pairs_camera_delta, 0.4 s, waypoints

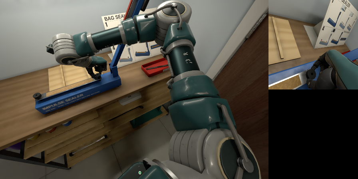R -183 -73 547, -1 64 76, 34 -72 61, 11, tips 14 29 124, 15 68 125, 6 43 65, -9 40 58, -21 40 53. Base. Camera 470, 0 -64 -77

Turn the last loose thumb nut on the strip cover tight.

position x=+2 y=-1 z=+1 rotation rx=-0.1 ry=-28.0 rz=-33.7 grip=+4 thumb thumb_x=+1 thumb_y=-3 thumb_z=+0 index index_x=+0 index_y=+3 index_z=+0 middle middle_x=+0 middle_y=+0 middle_z=+1 ring ring_x=+0 ring_y=+0 ring_z=+0 little little_x=+0 little_y=+0 little_z=+1 | base forward=+0 left=+0 turn_left=+0.0
